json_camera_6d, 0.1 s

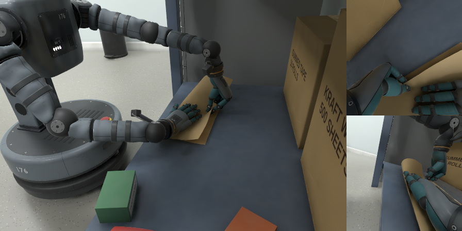R 14 44 889, 8 41 91, 61 -74 29, 29, tips 56 103 75, 26 141 99, 5 154 102, -18 143 100, -39 123 86. L 144 -21 880, -37 72 59, -88 -47 3, 0, tips 17 -39 126, 19 -51 126, 6 -45 63, -10 -43 56, -22 -42 51. Camera 681, -7 -86 -51
{"right": {"position": [0.014, 0.044, 0.889], "rotation": [-0.790, -0.530, 0.309, 0.608, -0.740, 0.287], "gripper": 0.029, "thumb": [0.056, 0.103, 0.075], "index": [0.026, 0.141, 0.099], "middle": [0.005, 0.154, 0.102], "ring": [-0.018, 0.143, 0.100], "little": [-0.039, 0.123, 0.086]}, "left": {"position": [0.144, -0.021, 0.880], "rotation": [-0.296, 0.505, -0.810, -0.882, -0.470, 0.030], "gripper": 0.000, "thumb": [0.017, -0.039, 0.126], "index": [0.019, -0.051, 0.126], "middle": [0.006, -0.045, 0.063], "ring": [-0.010, -0.043, 0.056], "little": [-0.022, -0.042, 0.051]}}

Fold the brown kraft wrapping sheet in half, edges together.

{"right": {"position": [0.018, 0.054, 0.892], "rotation": [-0.808, -0.450, 0.381, 0.570, -0.760, 0.311], "gripper": 0.029, "thumb": [0.056, 0.103, 0.075], "index": [0.026, 0.141, 0.100], "middle": [0.005, 0.153, 0.102], "ring": [-0.018, 0.143, 0.100], "little": [-0.040, 0.123, 0.085]}, "left": {"position": [0.142, -0.017, 0.884], "rotation": [-0.296, 0.509, -0.809, -0.882, -0.471, 0.026], "gripper": 0.000, "thumb": [0.016, -0.058, 0.120], "index": [0.020, -0.037, 0.120], "middle": [0.006, -0.045, 0.063], "ring": [-0.011, -0.044, 0.055], "little": [-0.022, -0.042, 0.051]}}
